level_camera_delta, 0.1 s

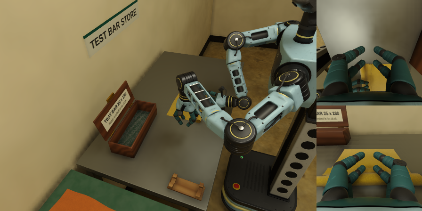R 181 800 947, -91 17 39, 39 0 92, 18, tips 19 -17 131, 19 17 131, -19 17 131, -19 -17 131. L 78 746 741, 0 100 -1, -92 0 40, 18, tips 19 17 131, 19 -17 131, -19 -17 131, -19 17 131. Base. Camera 849, -4 66 75, 100 7 0

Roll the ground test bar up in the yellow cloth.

R494505503500500500516t500488500i500512500m500513499r500486499 L500500500500500500501t500501500i500500500m500500500r500501500 B500500500
